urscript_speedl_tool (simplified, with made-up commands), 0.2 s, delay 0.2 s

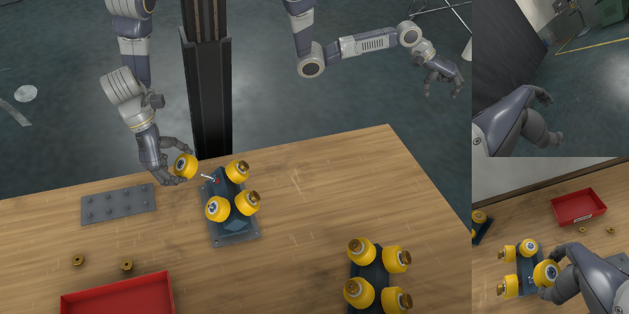R -128 700 571, 66 72 19, -25 46 -85, 52, tips 16 13 124, 24 79 125, 6 80 125, -10 43 56, -22 42 51. L 666 789 946, 20 97 -14, -94 23 26, 62, tips 15 -8 124, 24 -85 125, 6 -85 125, -10 -40 67, -21 -39 59. Base. Camera 870, 0 76 65, 100 0 0

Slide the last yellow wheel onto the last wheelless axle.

right: speedl(in_tool([-0.001, 0.005, 0.049, 0.01, 0.00, 0.02]), a=5)
right: rq_move(157)
right: set_thumb([0.000, 0.000, 0.000])
right: set_index([0.000, 0.000, 0.000])
right: set_middle([0.000, 0.000, 0.000])
right: set_ring([0.000, 0.000, 0.000])
right: set_little([0.000, 0.000, 0.000])
left: speedl(in_tool([0.000, 0.000, 0.000, 0.00, 0.00, 0.00]), a=5)
left: rq_move(90)
left: set_thumb([0.000, 0.000, 0.000])
left: set_index([0.000, 0.000, 0.000])
left: set_middle([0.000, 0.000, 0.000])
left: set_ring([0.000, 0.000, 0.000])
left: set_little([0.000, 0.000, 0.000])
set_base([0.000, 0.000, 0.00])
